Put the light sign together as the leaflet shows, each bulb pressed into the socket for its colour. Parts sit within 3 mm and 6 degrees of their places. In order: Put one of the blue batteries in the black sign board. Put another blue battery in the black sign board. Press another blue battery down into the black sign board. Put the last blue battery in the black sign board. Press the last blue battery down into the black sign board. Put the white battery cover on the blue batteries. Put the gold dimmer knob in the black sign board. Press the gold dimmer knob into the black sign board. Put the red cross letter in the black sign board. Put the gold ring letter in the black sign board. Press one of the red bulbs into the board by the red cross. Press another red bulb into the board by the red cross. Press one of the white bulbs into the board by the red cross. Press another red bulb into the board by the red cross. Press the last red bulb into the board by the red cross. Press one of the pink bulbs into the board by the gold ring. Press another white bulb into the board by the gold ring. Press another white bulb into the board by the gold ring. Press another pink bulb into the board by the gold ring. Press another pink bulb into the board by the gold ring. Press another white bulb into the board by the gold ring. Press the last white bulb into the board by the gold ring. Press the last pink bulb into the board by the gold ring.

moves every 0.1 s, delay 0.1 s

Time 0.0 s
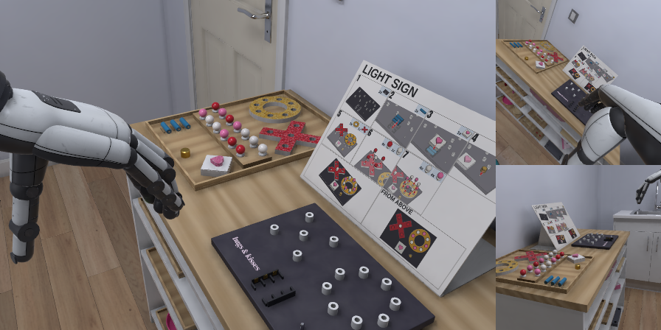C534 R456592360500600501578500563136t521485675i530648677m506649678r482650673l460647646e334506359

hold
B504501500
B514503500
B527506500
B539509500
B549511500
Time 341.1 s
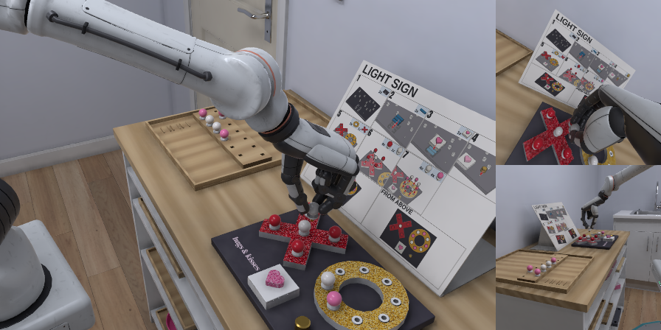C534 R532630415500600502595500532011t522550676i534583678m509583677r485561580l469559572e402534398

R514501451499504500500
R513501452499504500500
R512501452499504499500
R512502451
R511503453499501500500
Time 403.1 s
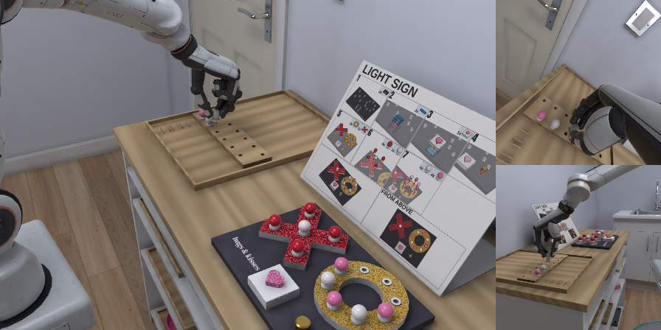C534 R480639529500600501587500549011t521550676i535582678m509582678r486561579l469559573e405539424

R514485471
R519490463500499500500
R521491458500498500500
R521492455500497501500
R520493454499497500500
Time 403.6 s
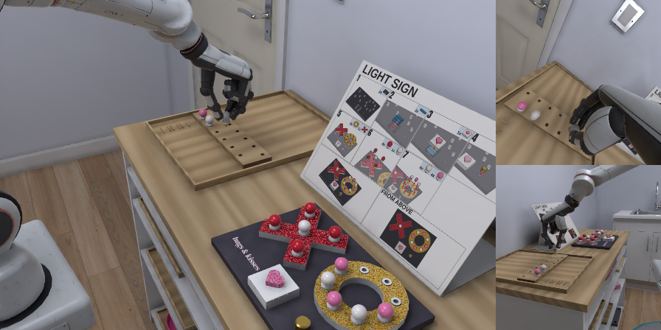C534 R488634513500600501586500551011t521550676i535582678m509582678r486561579l469559573e402536414

R519494454499497500500
R519494455500497500500
R520494456500497500500
R520496456499496500500
R521497455499496500500
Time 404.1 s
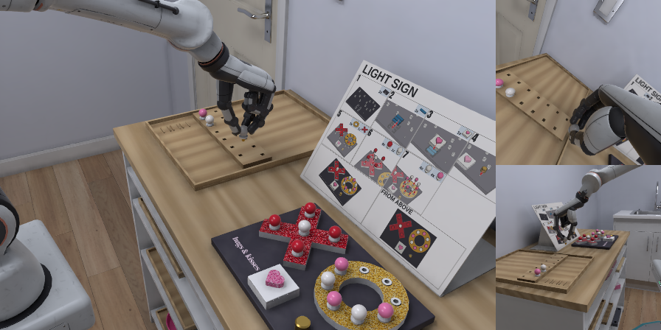C534 R500630489500600501583500556011t521550676i535582678m509582678r486561579l469559573e398534404

R522498454499497500500
R523499456499497500500
R523499457499496500500
R523499457499496500500
R525500457499497499500
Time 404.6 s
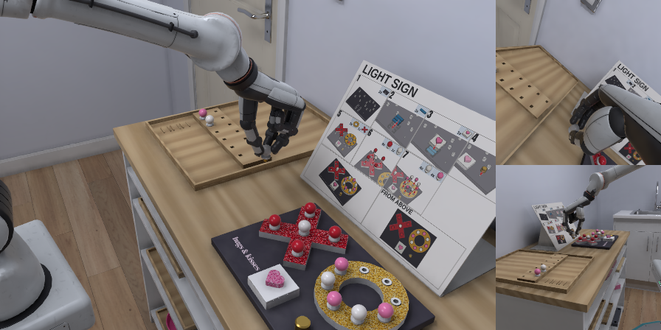C534 R512630465499600501578500562011t521550676i535582678m509582678r486561579l469559573e398534402

R526501458500497499500
R525502458500496500500
R524501458499496500500
R523501459499497500500
R524501459499497500500
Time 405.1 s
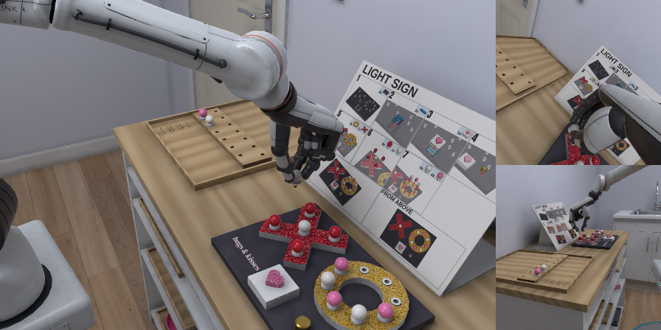C534 R527630442499600501574500568011t521550676i535582678m509582677r486561579l469559573e407535401

R526501458499497500500
R526501459499497499500
R525501458500497499500
R523502458500497500500
R524503457
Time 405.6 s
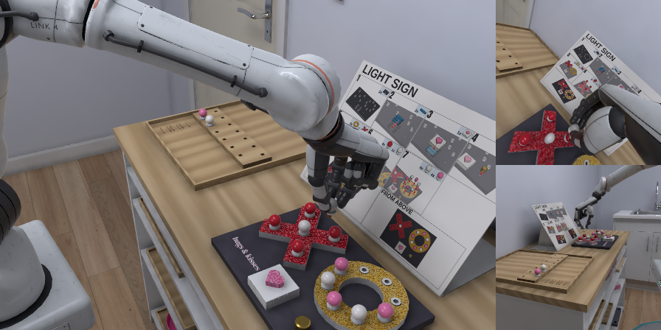C534 R541631420500600501569500572011t521550676i535582678m509582677r486561579l469559573e421539397

R522505460
R517510465
R512516474
R507517486
R502515495
